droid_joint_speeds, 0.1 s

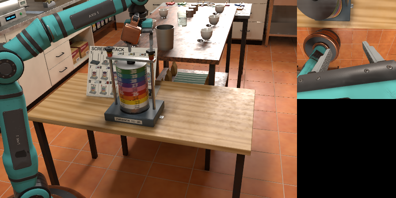R joints 14 0 78 0 102 122, 618 -143 427, 0 0 -100, 68 -73 0, 80. Base. Camera -164 -1085 876, 57 66 -49, 74 -67 -6

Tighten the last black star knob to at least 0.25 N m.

done
